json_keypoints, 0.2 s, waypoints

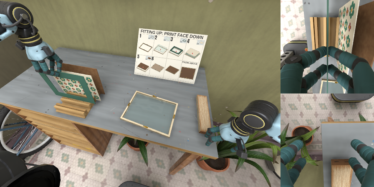R 386 -261 915, 0 0 -100, 0 100 0, 80, tips 19 -48 131, 19 48 131, -19 48 131, -19 -48 131. L 444 493 1095, 1 0 -100, 100 0 1, 0, tips 19 6 130, 19 -6 129, -19 -6 130, -19 7 130. Base. Head 14 49. Camera 129 20 1434, 64 16 -75, 25 -97 0
{"right": {"points": [386.2, -261.1, 1035.5, 386.1, -311.0, 915.5, 386.5, -211.2, 915.5], "thumb": [18.5, -48.2, 131.0], "index": [18.6, 47.8, 131.1], "middle": [-18.6, 47.9, 131.3], "ring": [-18.6, -47.9, 131.0]}, "left": {"points": [443.0, 493.5, 1215.2, 453.8, 493.2, 1095.3, 433.8, 493.2, 1095.2], "thumb": [18.8, 6.5, 129.6], "index": [18.6, -6.0, 129.4], "middle": [-18.6, -5.8, 129.8], "ring": [-18.6, 6.7, 129.6]}, "base": [0.0, 0.0, 0.000], "head": [0.249, 0.849]}

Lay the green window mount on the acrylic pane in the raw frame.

{"right": {"points": [386.2, -261.3, 1035.4, 386.1, -311.0, 915.4, 386.6, -211.4, 915.5], "thumb": [18.5, -47.9, 130.8], "index": [18.6, 48.2, 131.1], "middle": [-18.6, 48.0, 131.2], "ring": [-18.6, -48.0, 131.0]}, "left": {"points": [443.0, 444.7, 1226.0, 455.7, 444.8, 1106.2, 435.7, 444.8, 1105.8], "thumb": [18.8, -6.0, 123.7], "index": [18.6, 12.6, 119.2], "middle": [-18.6, 13.3, 119.4], "ring": [-18.6, -12.2, 119.2]}, "base": [0.1, 0.0, 0.000]}
